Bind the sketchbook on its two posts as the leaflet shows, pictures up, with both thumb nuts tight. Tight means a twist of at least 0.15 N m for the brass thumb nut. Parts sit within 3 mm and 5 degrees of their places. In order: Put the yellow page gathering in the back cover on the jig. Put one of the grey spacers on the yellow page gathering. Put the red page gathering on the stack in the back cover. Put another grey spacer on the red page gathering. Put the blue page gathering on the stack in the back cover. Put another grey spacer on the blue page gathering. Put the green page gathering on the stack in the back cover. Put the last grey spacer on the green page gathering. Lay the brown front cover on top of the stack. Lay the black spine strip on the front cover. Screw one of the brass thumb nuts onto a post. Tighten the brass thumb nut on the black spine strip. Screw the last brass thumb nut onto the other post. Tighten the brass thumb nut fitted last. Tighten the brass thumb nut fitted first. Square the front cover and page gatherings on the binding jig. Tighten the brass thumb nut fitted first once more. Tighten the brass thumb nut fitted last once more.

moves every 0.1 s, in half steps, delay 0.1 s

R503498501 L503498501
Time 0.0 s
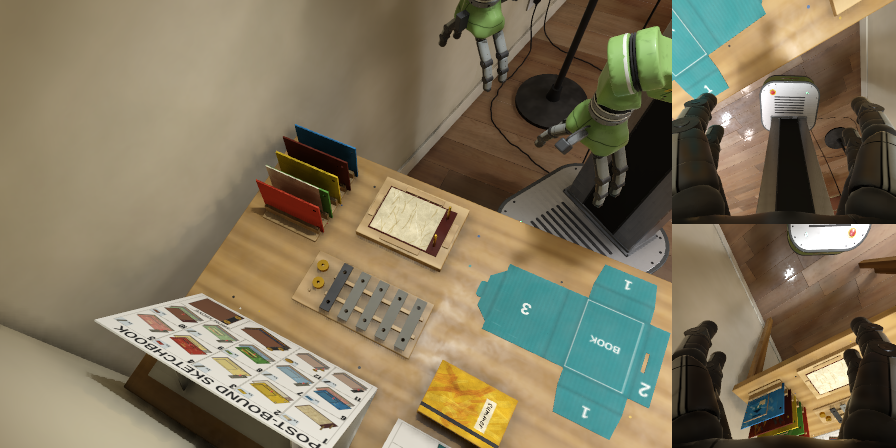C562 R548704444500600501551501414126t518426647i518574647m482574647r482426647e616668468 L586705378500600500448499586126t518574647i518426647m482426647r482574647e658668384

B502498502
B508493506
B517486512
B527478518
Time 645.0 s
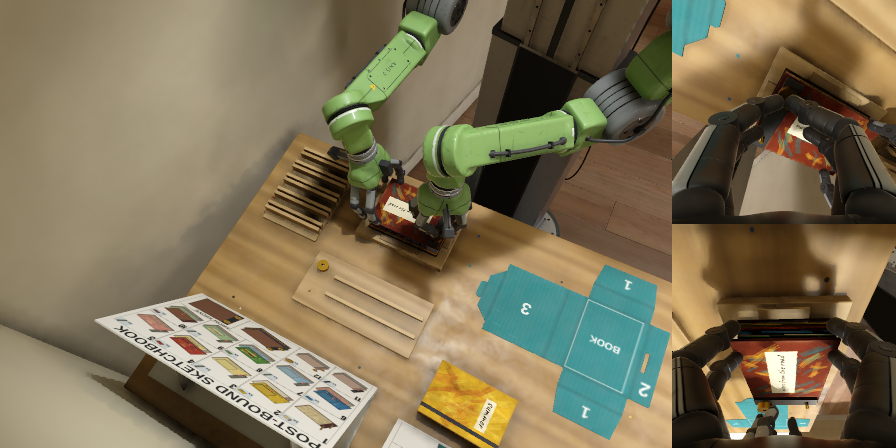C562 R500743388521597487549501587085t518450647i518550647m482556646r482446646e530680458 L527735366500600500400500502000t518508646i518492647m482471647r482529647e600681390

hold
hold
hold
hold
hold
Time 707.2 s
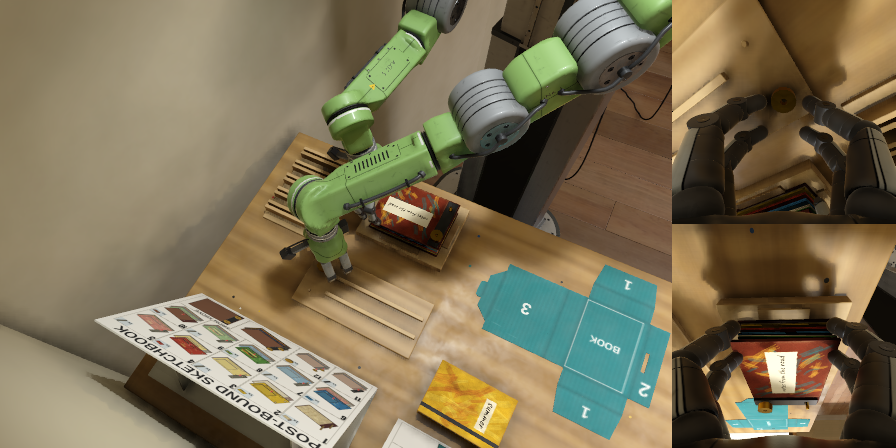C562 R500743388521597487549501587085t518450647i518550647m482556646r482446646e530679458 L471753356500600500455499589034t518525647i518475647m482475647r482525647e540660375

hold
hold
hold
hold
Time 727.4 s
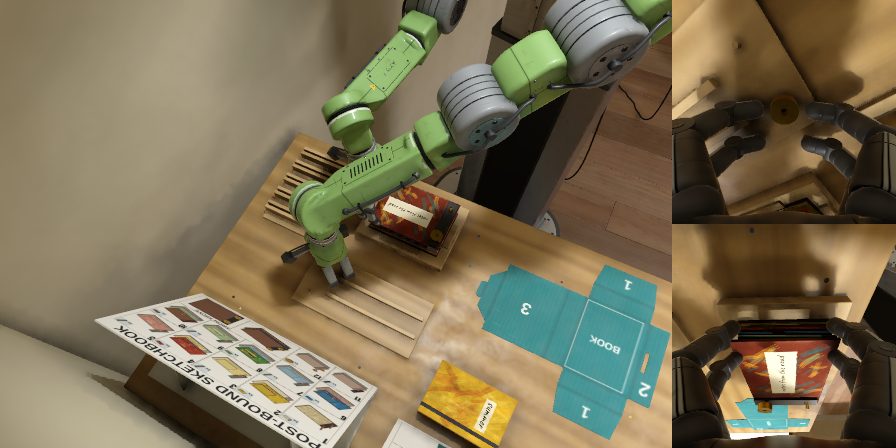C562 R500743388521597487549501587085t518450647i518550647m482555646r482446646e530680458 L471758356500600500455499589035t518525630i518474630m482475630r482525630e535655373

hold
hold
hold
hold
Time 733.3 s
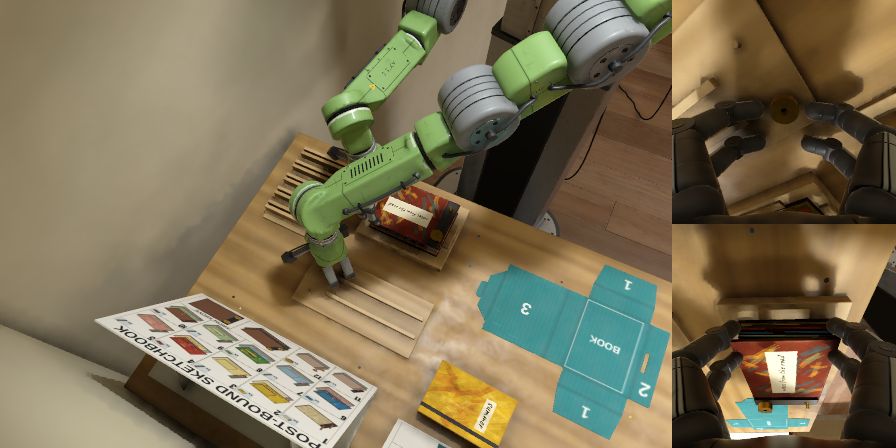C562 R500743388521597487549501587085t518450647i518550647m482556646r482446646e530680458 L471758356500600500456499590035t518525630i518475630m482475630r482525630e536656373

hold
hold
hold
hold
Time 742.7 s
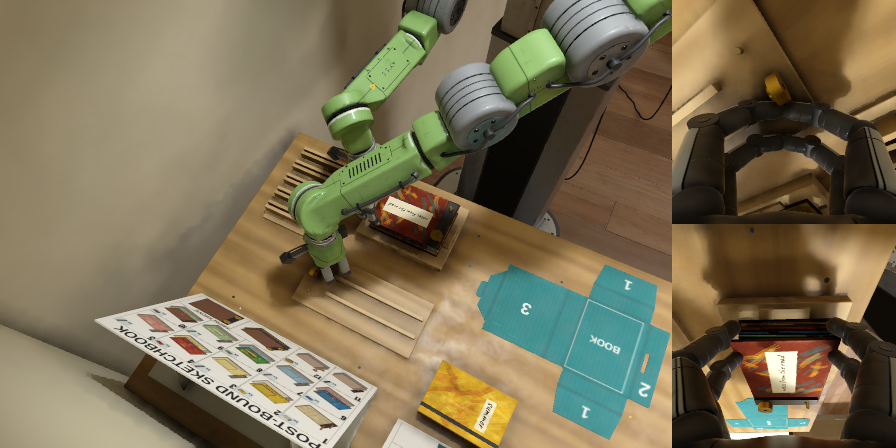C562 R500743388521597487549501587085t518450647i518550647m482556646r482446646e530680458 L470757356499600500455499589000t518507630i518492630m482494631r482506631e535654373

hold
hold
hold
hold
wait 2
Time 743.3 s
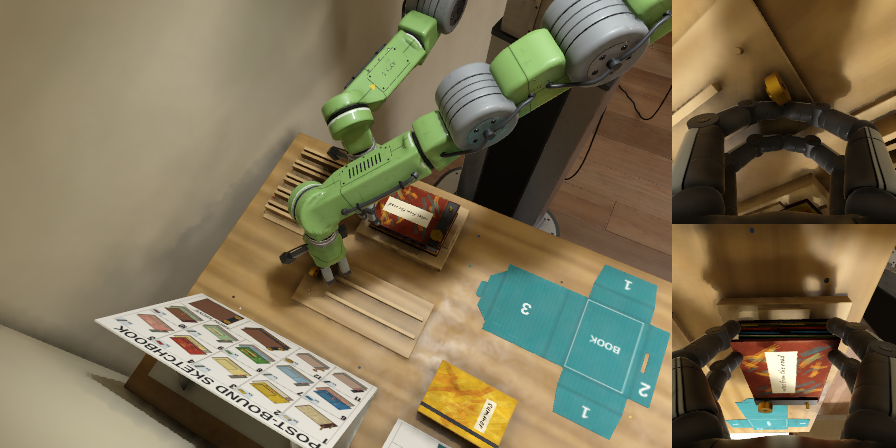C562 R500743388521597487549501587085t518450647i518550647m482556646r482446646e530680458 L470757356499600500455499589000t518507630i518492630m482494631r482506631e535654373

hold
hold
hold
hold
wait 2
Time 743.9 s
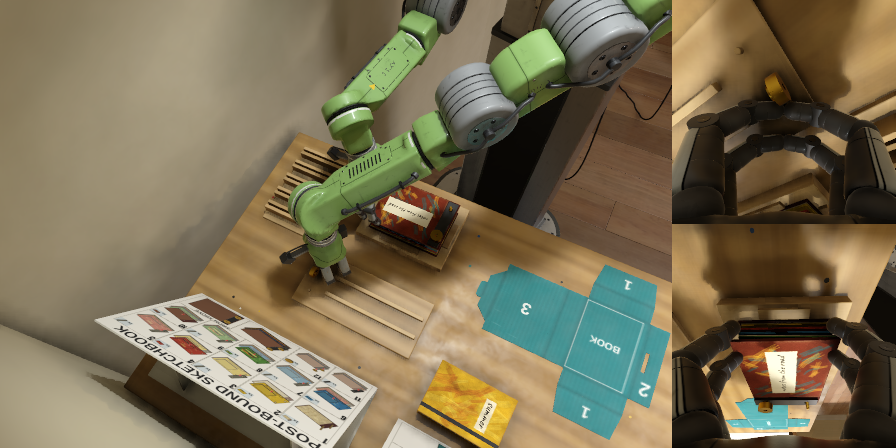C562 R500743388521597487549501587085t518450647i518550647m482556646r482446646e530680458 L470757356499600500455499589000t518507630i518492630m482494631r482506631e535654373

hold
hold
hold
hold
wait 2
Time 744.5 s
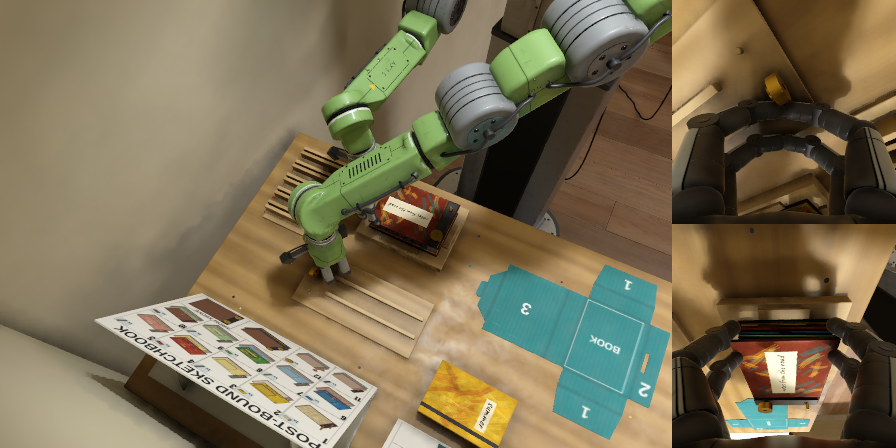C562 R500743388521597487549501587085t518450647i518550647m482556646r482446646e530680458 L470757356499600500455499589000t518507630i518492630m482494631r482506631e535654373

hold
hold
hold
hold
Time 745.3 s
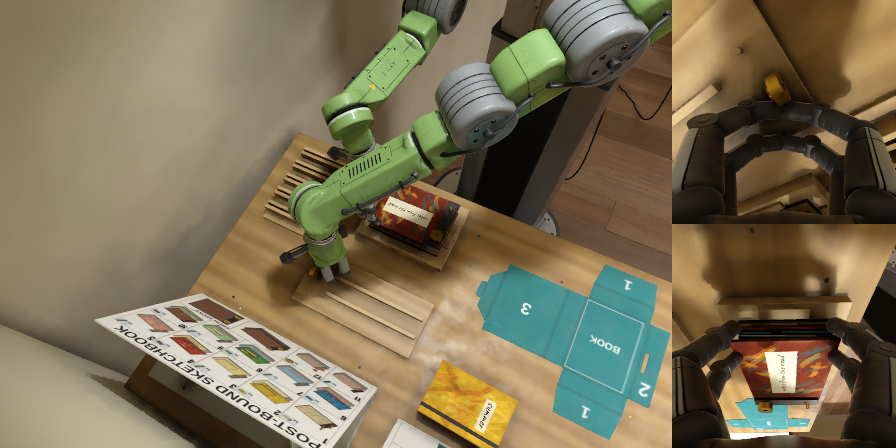C562 R500743388521597487549501587085t518450647i518550647m482556646r482446646e530680458 L470757356499600500455499589000t518507630i518492630m482494631r482506631e535654373

hold
hold
hold
hold
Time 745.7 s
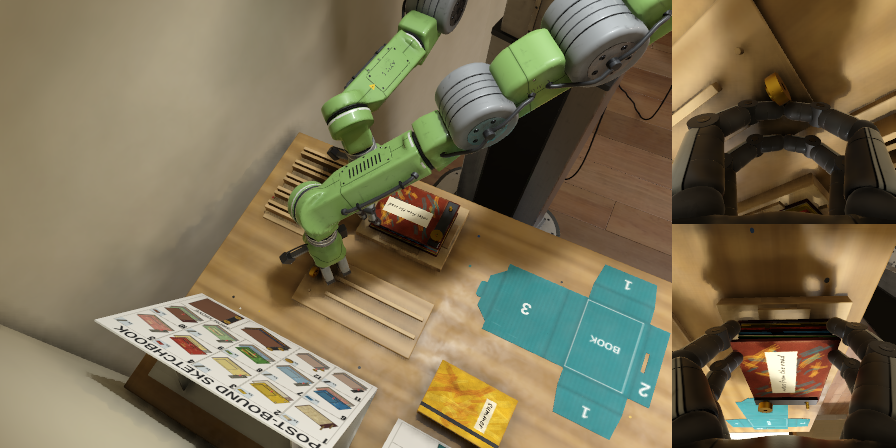C562 R500743388521597487549501587085t518450647i518550647m482556646r482446646e530680458 L470757356499600500455499589000t518507630i518492630m482494631r482506631e535654373

hold
hold
hold
hold
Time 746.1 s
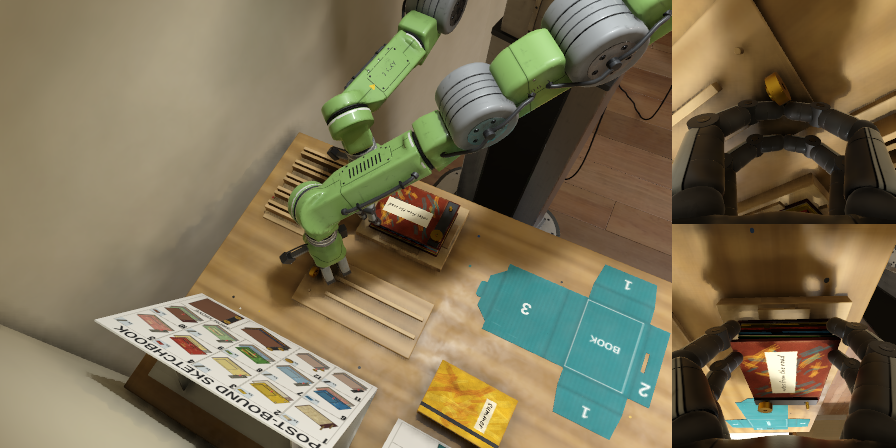C562 R500743388521597487549501587085t518450647i518550647m482556646r482446646e530680458 L470757356499600500455499589000t518507630i518492630m482494631r482506631e535654373

hold
hold
hold
hold
hold
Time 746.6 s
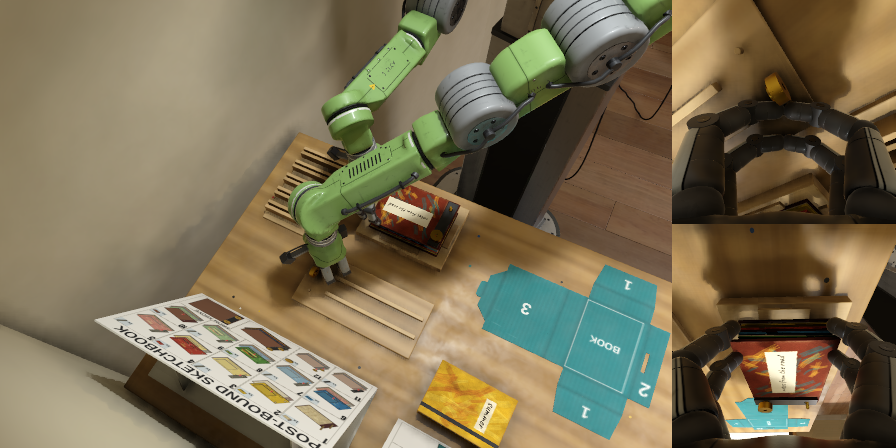C562 R500743388521597487549501587085t518450647i518550647m482556646r482446646e530680458 L470757356499600500455499589000t518507630i518492630m482494631r482506631e535654373

hold
hold
hold
hold
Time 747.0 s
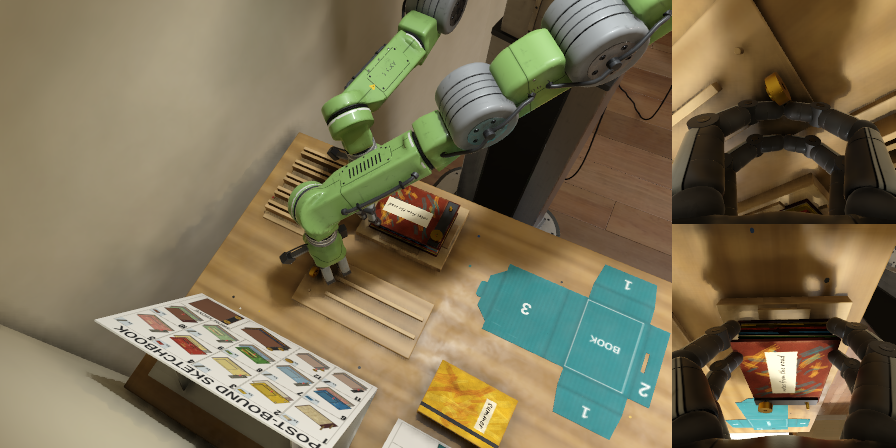C562 R500743388521597487549501587085t518450647i518550647m482556646r482446646e530680458 L470757356499600500455499589000t518507630i518492630m482494631r482506631e535654373

hold
hold
hold
Rt500497500i500503500m500496501r500502501 Lm500506497r500495497
R504504500t500492500i500508500m500502501r500496501 Lt500499500i500503499m500501499r500499499
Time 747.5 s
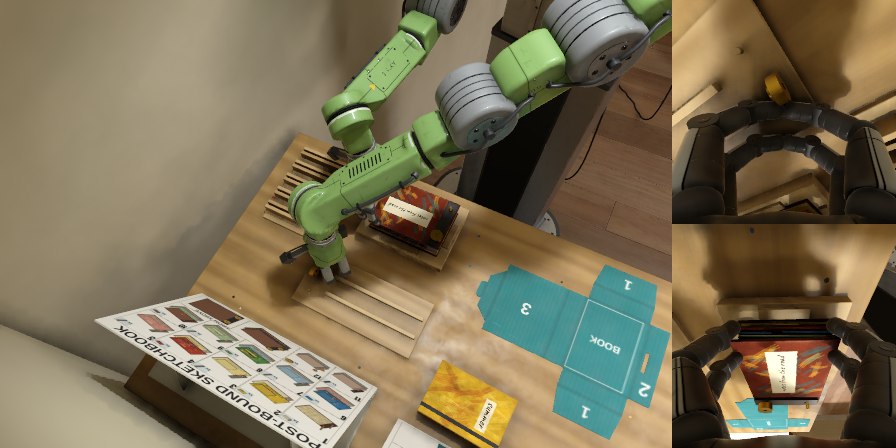C562 R500743388521597487549501587085t518450647i518550647m482556646r482446646e530680458 L470757356499600500455499589000t518507630i518492630m482494631r482506631e535654373

R504502500t500487500i500513500m500509501r500490500 Lt500501501i500500501m500498500r500502500
Rt500486500i500515500m500513501r500486500 Lt500504501i500497501m500495500r500505500e505508502
R503500501m500510500 Lt500507501i500494500m500493500r500507500
R502494499m500503500r500496500 Lt500505500m500493500r500506500
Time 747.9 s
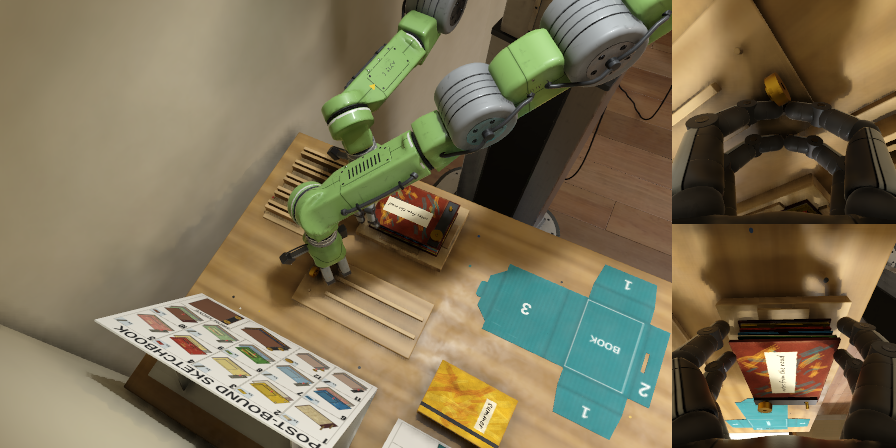C562 R500744388521597488549500587111t518436647i518563647m482565647r482436646e530680458 L470758356499600500455499589002t518509630i518491631m482492631r482508630e535655373

R502490499 Lt500505501i500495501m500494501r500505501
L507498501i500496501m500495501r500504501
R501494497 L509494501t500503501m500496501e518520506
R501492497 L509488501t500502501i500497501m500497501
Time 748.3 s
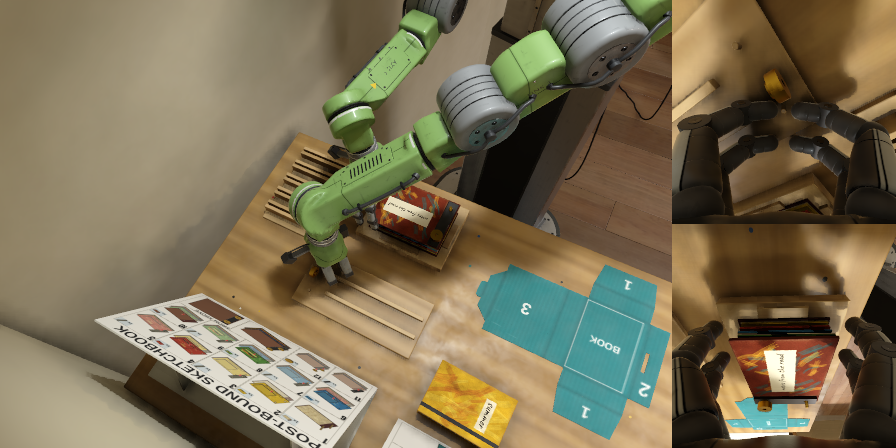C562 R500743388521597488549501587120t518432647i518568647m482568647r482431646e530680459 L471758356500600501455499589011t518514630i518486630m482487630r482514630e536656373

R502488499 L508482503t500501501m500499501
R503484503 L506474504t500499500i500500501m500501500r500499500
R503476503 L504466505i500502500m500502500
R503474501 L505462502
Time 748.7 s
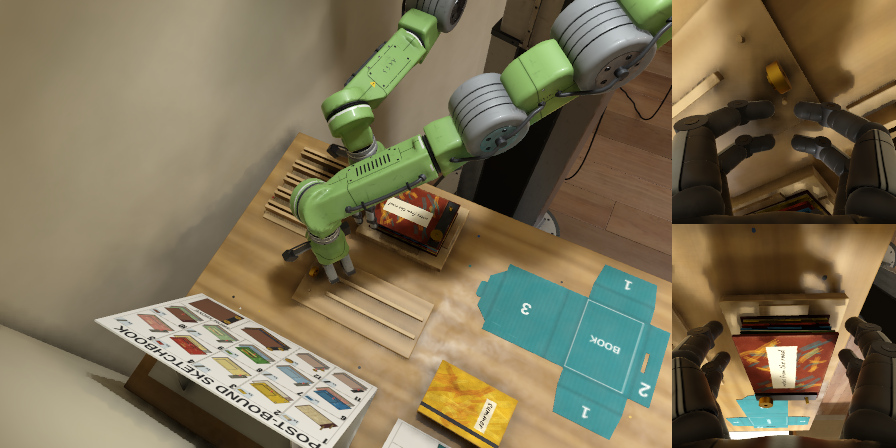C562 R500741388521597488549501587120t518432647i518568647m482568647r482431646e530679459 L472755357500600501455499589016t518515631i518484631m482484631r482515631e541662375

R502476499 L504462500t500499500
R500478500 L504466498
R500480500 L503472501
R503488501 L503484501
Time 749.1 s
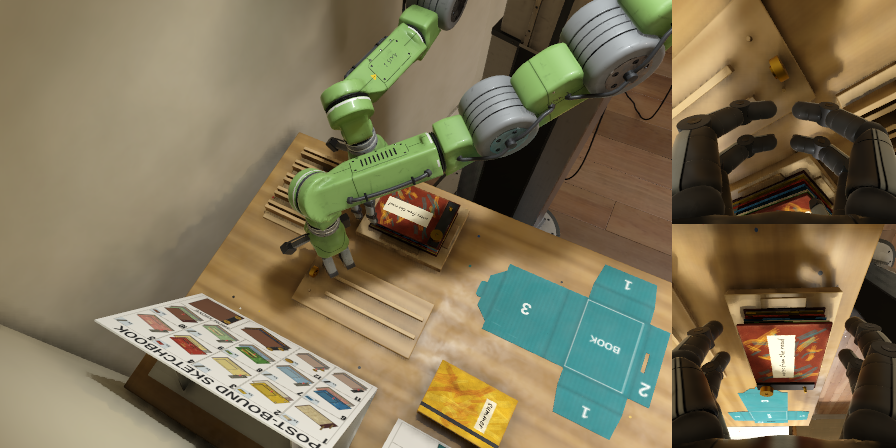C562 R500736388521597487549501587120t518432647i518568647m482568647r482431646e530677459 L472747357499600500455499590012t518514631i518486631m482486631r482514631e545665376

R502494499 L503492501
hold
hold
Rt500503500i500498500m500497500r500503500 L510494498500498500500
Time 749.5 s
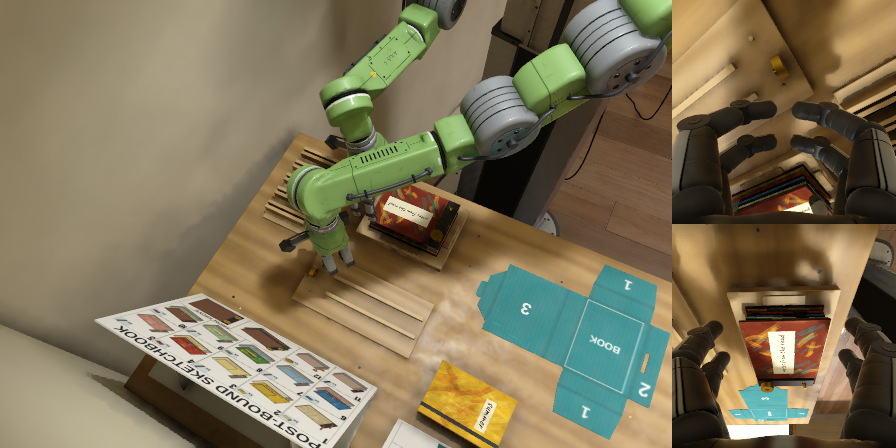C562 R500734388521597488549501587120t518432647i518568647m482568647r482431646e530677458 L472745357500600501455499590012t518514631i518486631m482486631r482514631e545665376

Rt500509500i500493500m500492500r500509500 L519486494500494500500
Rt500512500i500489500m500488500r500512500 L533478486500490500500
R504498500t500509500i500490500m500489500r500512500 L544472480500486500500
R504496500t500506500i500490500m500489500r500512500 L551470477500482500500
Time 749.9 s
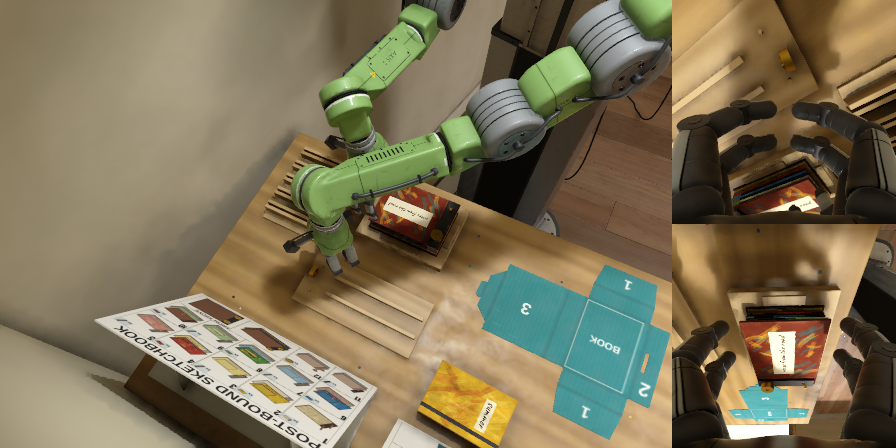C562 R500734388521597488549501587105t518441647i518561647m482560647r482440647e530677458 L475743356499600500452499588012t518514631i518486631m482486631r482514631e549668376

R503496501t500504500i500489500m500488500r500512500 L554470478500480500500
R503496501t500505500i500489500m500488500r500512500 L556476479499478498500
R502496499501498502500t500506500i500489500m500488500r500512500 L560482477499476498500
R495496493501490502500t500508500i500489500m500488500r500512500 L560486477499474498500
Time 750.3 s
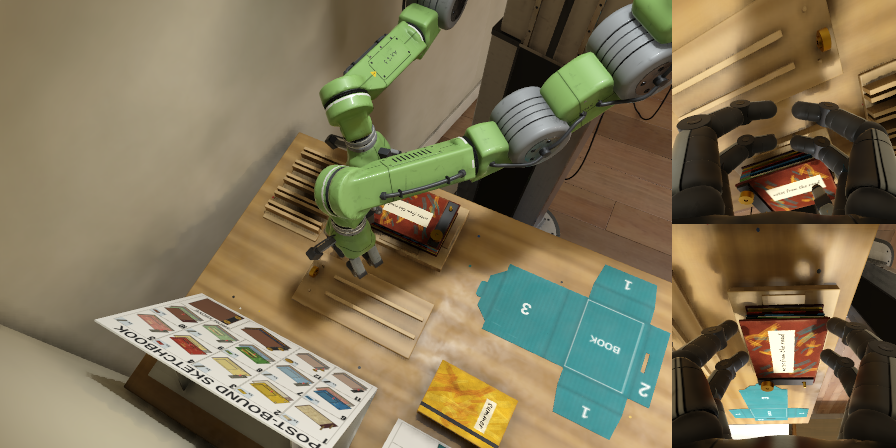C562 R500734388521597488549501587084t518448647i518548647m482546647r482454647e530677458 L486737351499600500441499581012t518514631i518486631m482486631r482514631e559673376

R487498484499480503500t500508500i500489500m500488500r500512500 L561486475499472498500
R479498476498472505500t500509500i500488500m500488500r500512500 L561486475501472497500
R476496473499466507500t500509500i500488500m500488500r500512500 L562486477502472499500
R472496475499464507500t500512500i500488500m500495500r500505500 L563486480500472500500
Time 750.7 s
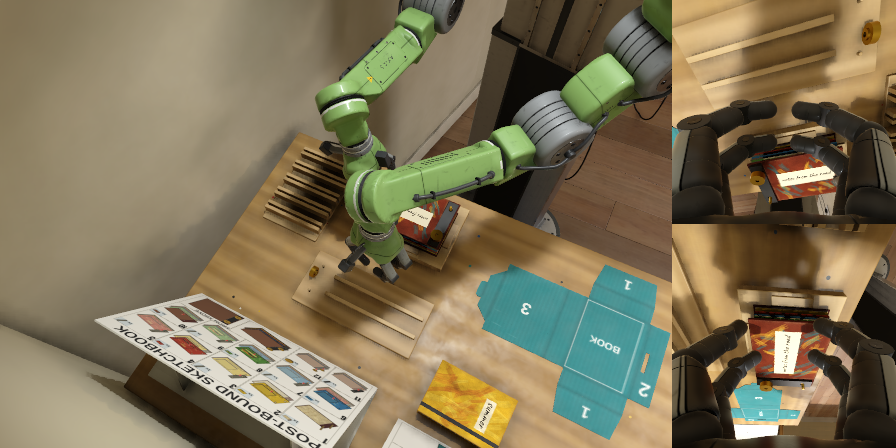C562 R497733385520597490538502593061t518458647i518535647m482532647r482469647e527676454 L498734346499600500427499568012t518514631i518486631m482486631r482514631e569677377

R472496475499464507500t500512500i500494500m500495500r500505500 L563486485499474498500
R472498475499464507500t500512500i500495500 L562484483499474498500
R471496473499464507500t500503499i500492498m500492498r500508498 L560484482501472497500
R471498473497464508500t500502500i500498500m500499500r500501500 L557488481501472497500
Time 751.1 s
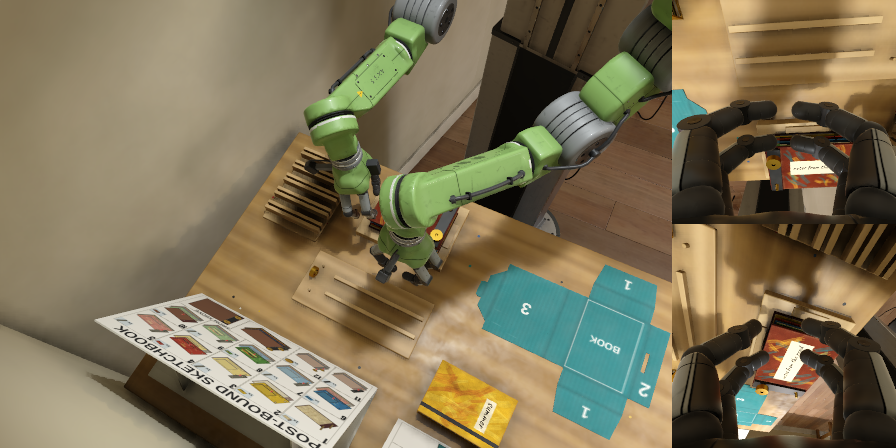C562 R491733380518598494513504599036t518473647i518525647m482524647r482476647e522675447 L510731342499600500415499553012t518514631i518486631m482486631r482514631e579679378

R471498473497464508500t500502500 L558494483499474498500
R472502475499464507500r500497501 L558496484499474498500
R474502474499464507500t500502500i500501500 L559496486499472498500
R474504474499464507500 L562496487500472500500
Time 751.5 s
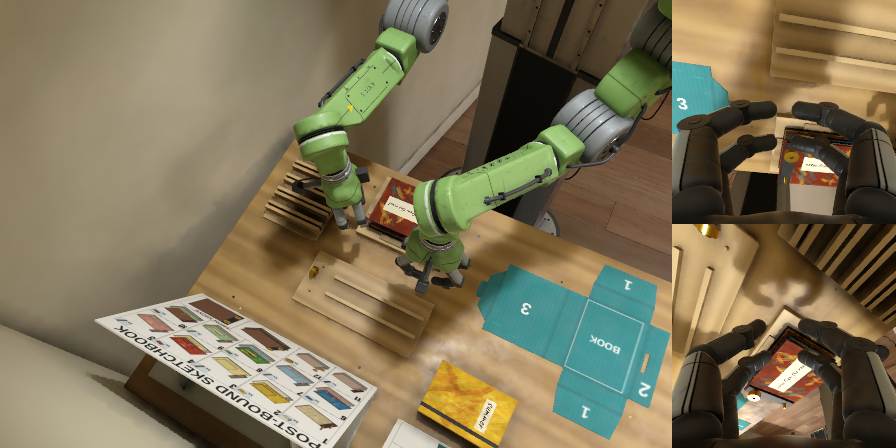C562 R485733374515599497487505599030t518476647i518522647m482522647r482478646e518673440 L522729338499600500407499536012t518514631i518486631m482486631r482514631e586680380

R473504472497464508500 L564496488500474500500
R471504473497464508500 L562494487499474498500
R471504473497464508500 L557492485501474497500
R473504472499464507500 L545494488501480497500
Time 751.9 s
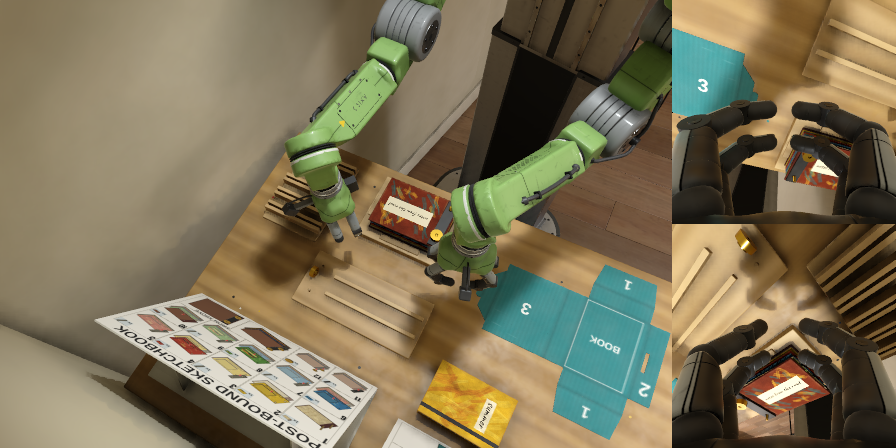C562 R479734369511599499461505592030t518477647i518522647m482523647r482477647e514671433 L534728335499600499401499517012t518514631i518486631m482486631r482514631e594681384

R474504470499464507500 L530494490500486500500
R473506472499464507500
R472506475496466506500 L506500500
R476508480496468506500 L503500501499500498500
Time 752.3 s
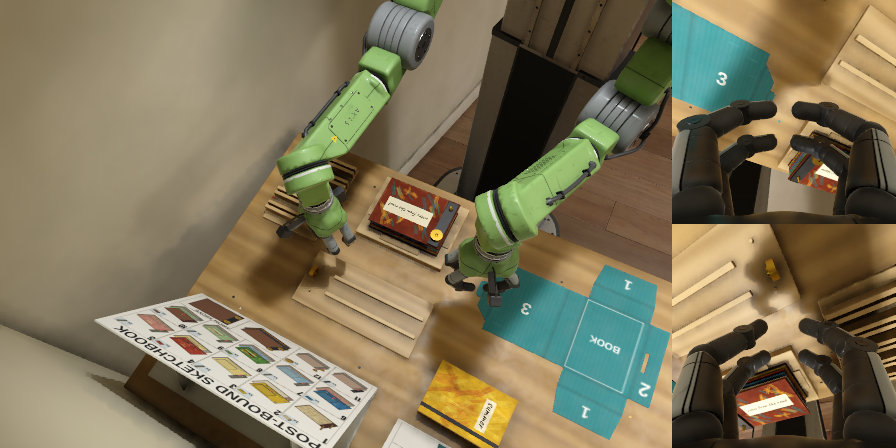C562 R473736363506600501439503579030t518477647i518522647m482523647r482477647e510669426 L541727333499600500400499506012t518514631i518486631m482486631r482514631e597681385

R479510481498472505500
R484518483498476505500
R487522484498482505500
R488522488497486503500 L502500499
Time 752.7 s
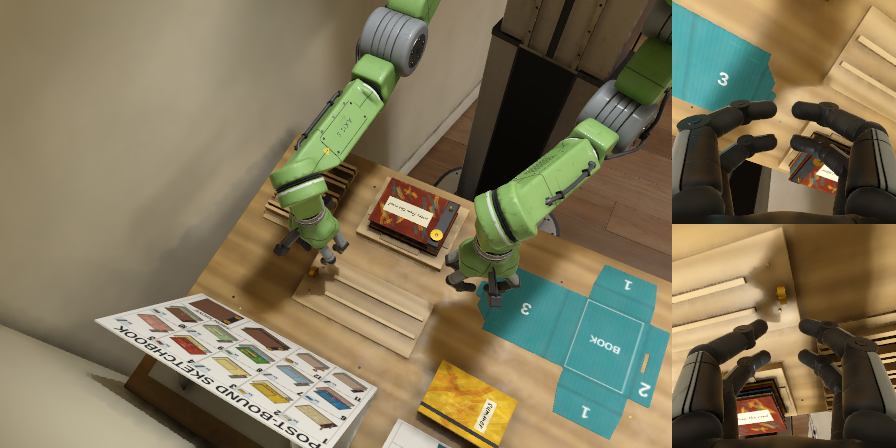C562 R468738358503600501424502565030t518477647i518522647m482523647r482477647e507668422 L541728333500600499400500506012t518514631i518486631m482486631r482514631e596681385

R487520490499488503500
R489514494499490503500 L503498501
R494508496499492503500 L503498501
hold
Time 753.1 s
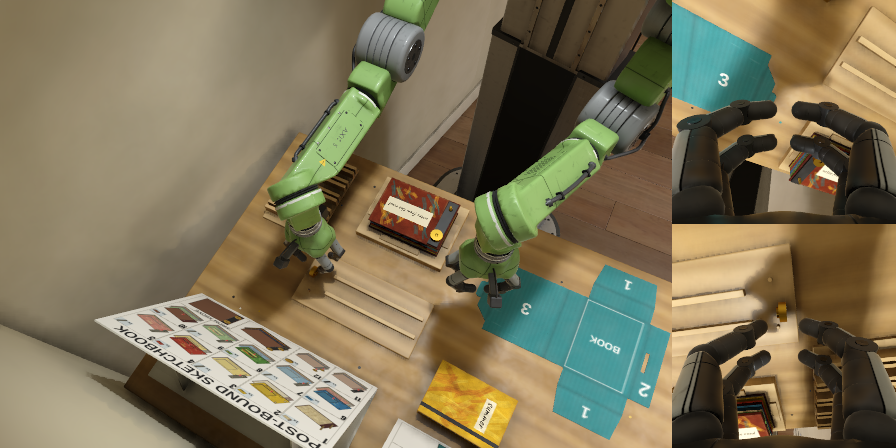C562 R465743356501600501418501558030t518477647i518522647m482523647r482477647e505668419 L541728333500600499400500506012t518514631i518486631m482486631r482514631e596681385

R501500502
hold
hold
hold
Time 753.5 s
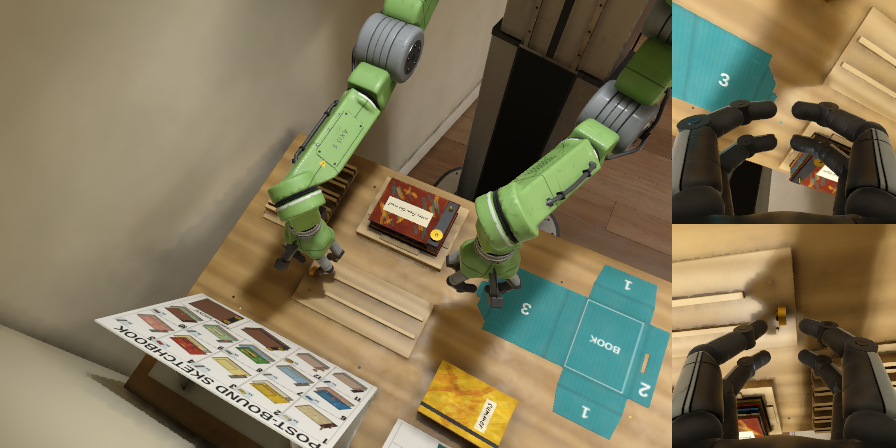C562 R465743355500600500417500556030t518477647i518522647m482523647r482477647e505668419 L542728333500600499400500506012t518514631i518486631m482486631r482514631e596681385

L501500502
L500500504
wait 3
R503502501
R502506499
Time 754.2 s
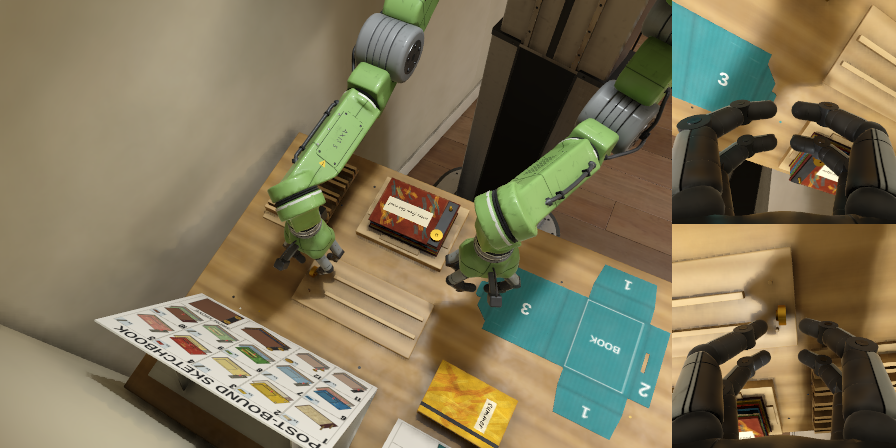C562 R465743355500600500417500556030t518477647i518522647m482523647r482477647e505668419 L541728333500600499400500506012t518514631i518486631m482486631r482514631e596681385

R502510499
R500514500
R501518502
R503520503
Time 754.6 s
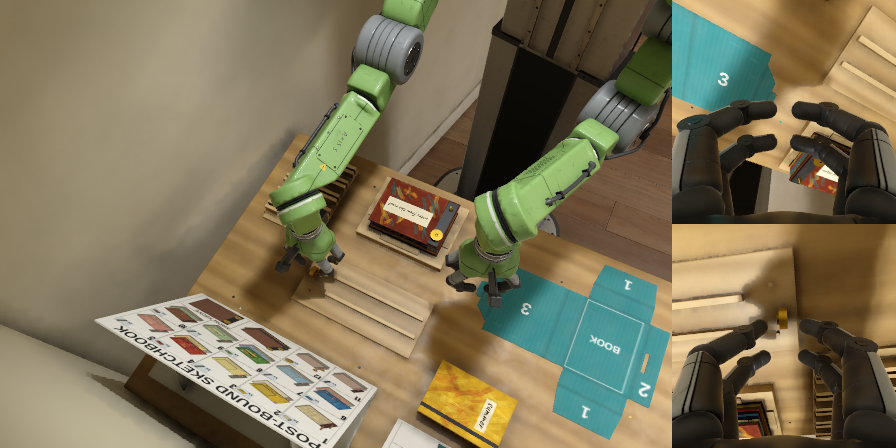C562 R465746355500600500417500556030t518477647i518522647m482523647r482477647e505668418 L541728333500600499400500506012t518514631i518486631m482486631r482514631e596681385

R503518501
R504516500
R503516501
R503516501
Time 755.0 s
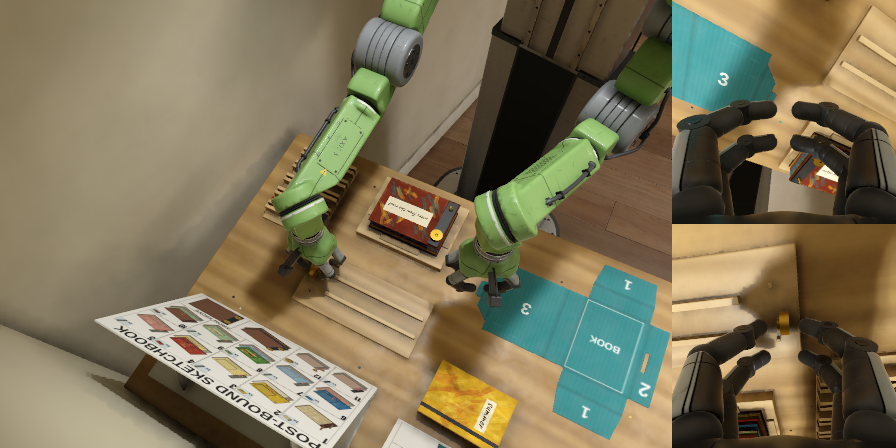C562 R465750355500600500417500556030t518477647i518522647m482523647r482477647e505669418 L541728333500600499400500506012t518514631i518486631m482486631r482514631e596681385

R501512502
R501506502
hold
hold
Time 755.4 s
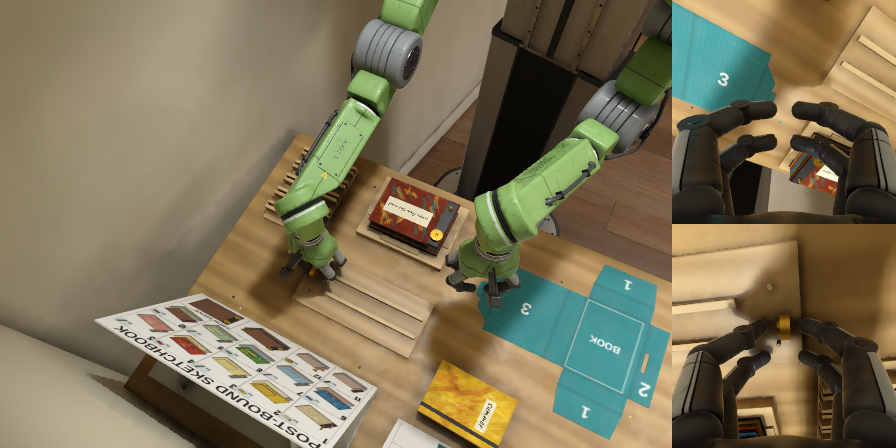C562 R465753355500600500417500556030t518477647i518522647m482523647r482477647e505670417 L541728333500600499400500506012t518514631i518486631m482486631r482514631e596681385

hold
R503500503
R504500505
hold
hold
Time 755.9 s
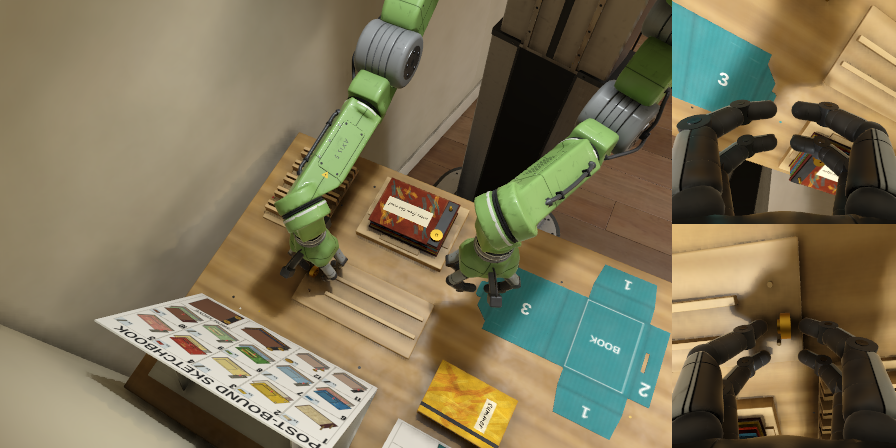C562 R466753355500600500417500556030t518477647i518522647m482523647r482477647e505670418 L541728333500600499400500506012t518514631i518486631m482486631r482514631e596681385

hold
Rt500505500i500494500m500494500r500506500
Rt500511500m500489500r500511500
Rt500507500i500494500m500494500r500505500
Rt500505500i500494500m500494500r500506500
Ri500497499m500497499r500503499
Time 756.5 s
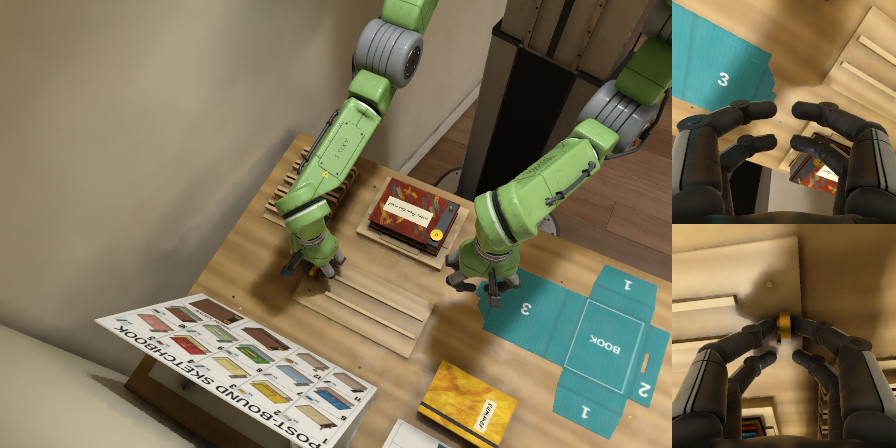C562 R466753355500600500417500556016t518485647i518517647m482515647r482485647e505670418 L541728333500600499400500506012t518514631i518486631m482486631r482514631e596681385

Rt500505498i500493497m500492497r500508497
Rt500501499i500498499m500498499r500502499
Rt500504498i500494498m500495498r500505498
Rt500506498i500490497m500493498r500507498
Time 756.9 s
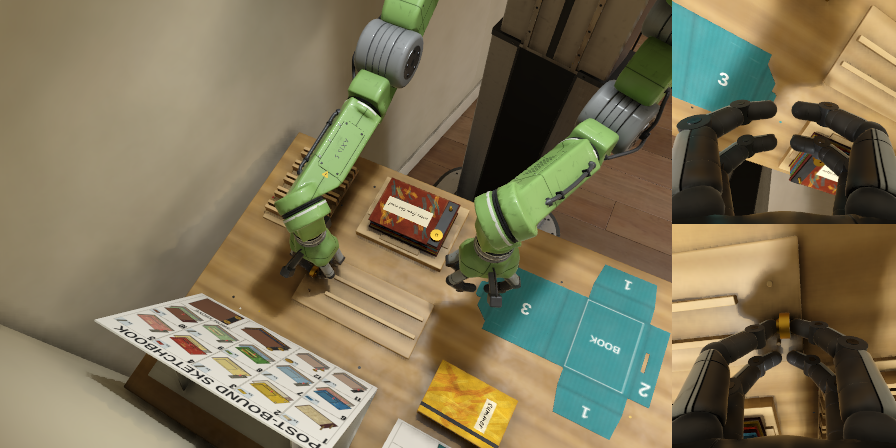C562 R466753355500600500417500556009t518488646i518513646m482510645r482490645e505670418 L541728333500600499400500506012t518514631i518486631m482486631r482514631e596681385

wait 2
Rt500506498m500496498
Rt500505498i500492497
Ri500493498m500497499r500502499
Rt500504499i500494498m500499500
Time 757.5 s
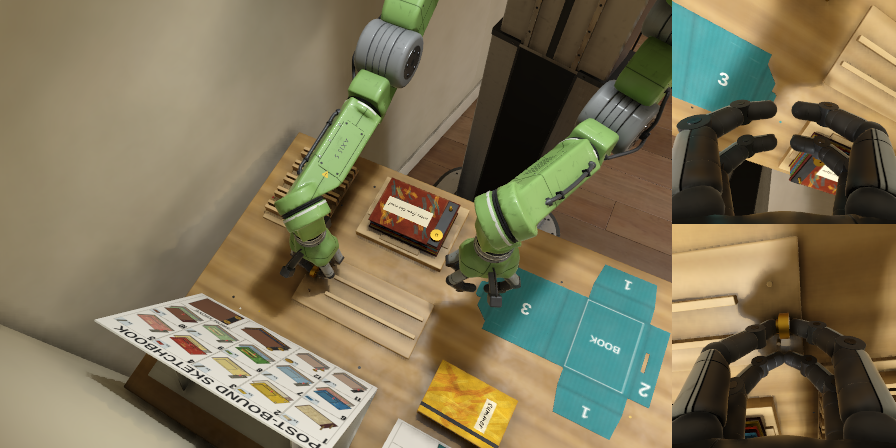C562 R466753355500600500417500556007t518488646i518512646m482506644r482493644e505670418 L541728333500600499400500506012t518514631i518486631m482486631r482514631e596681385

Rr500501500
R501498502t500503499i500495498m500499500
R501494502t500502499i500496498m500501500r500499500
R501490502i500497499r500498500
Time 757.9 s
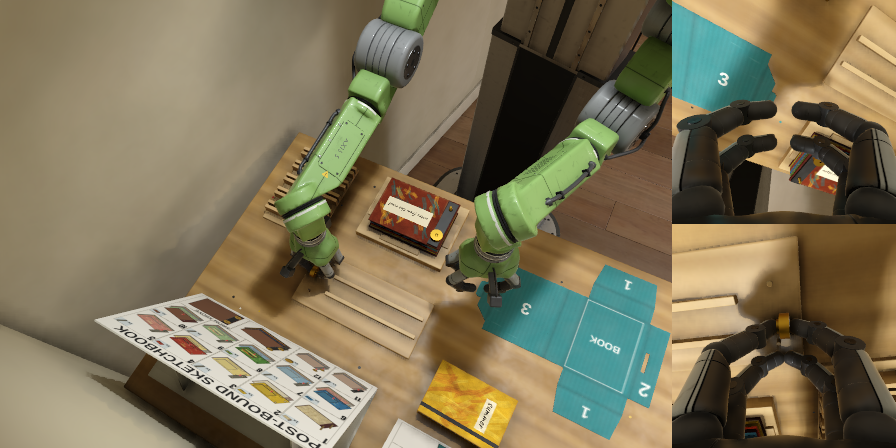C562 R466753355500600500417500556008t518488646i518512646m482507645r482493645e505670418 L541728333500600499400500506012t518514631i518486631m482486631r482514631e596681385

R501486502t500501499i500498499m500502500
R501486502t500502499m500501500
R501486502t500504498i500495498m500498499r500502499
R503484501t500506498i500492497m500495498r500505498
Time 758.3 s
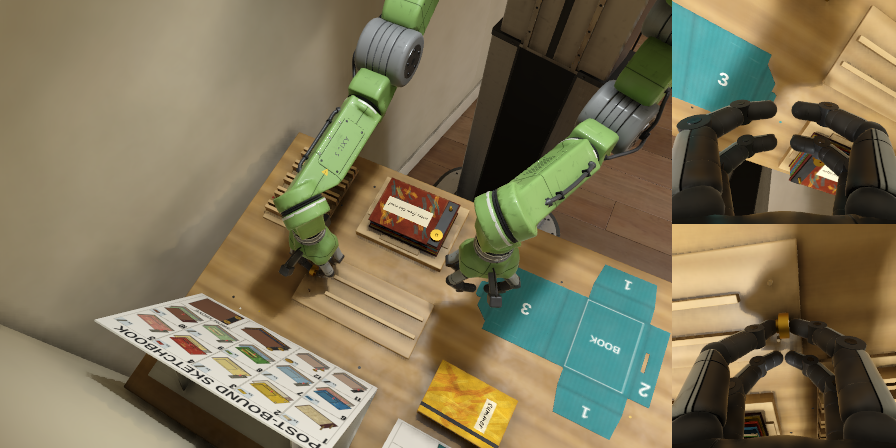C562 R466751355500600500417500556009t518487646i518512646m482508645r482491645e505670418 L541728333500600499400500506012t518514631i518486631m482486631r482514631e596681385

R502486499t500506498i500491497m500494498r500506498
R500490500
R500494500i500493497m500498499r500502499
Rt500502500i500497499m500501501r500499501
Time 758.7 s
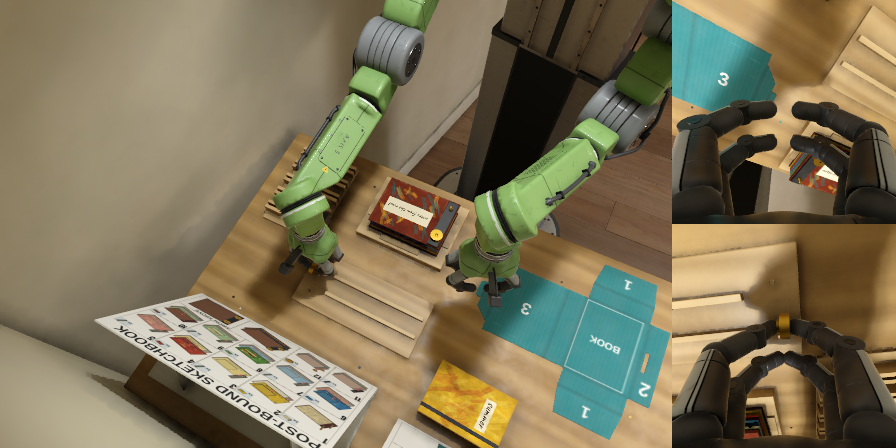C562 R466748355500600500417500556007t518488646i518511646m482506644r482493644e506669419 L541728333500600499400500506012t518514631i518486631m482486631r482514631e596681385

hold
hold
Rt500503499
R504498505t500502499i500498499m500501500r500499500
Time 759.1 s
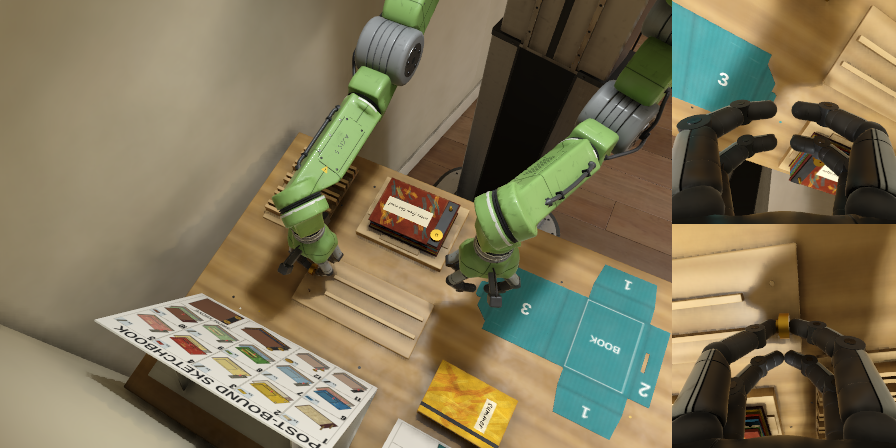C562 R466748355500600500417500556008t518488647i518512646m482507645r482492645e506669418 L541728333500600499400500506012t518514631i518486631m482486631r482514631e596681385

R510498509m500502500r500498500
R521498515500498500500t500501499i500499499
R535500522500496500500m500502501r500498501
R544502527500494500500i500498499m500501500r500499500
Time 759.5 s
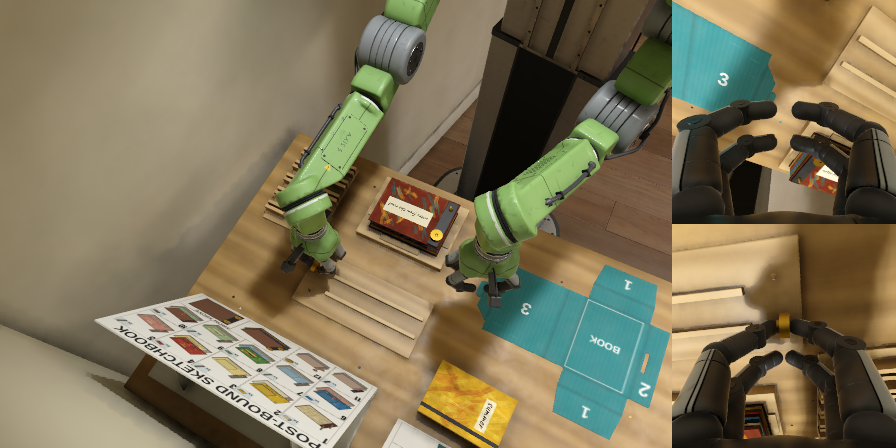C562 R467748356500600500417500556009t518488647i518512646m482509645r482491645e507670420 L541728333500600499400500506012t518514631i518486631m482486631r482514631e596681385

R547502524t500503499i500495499m500498499r500502499
R548500517500496500500
R552500511500494500500
R553500508
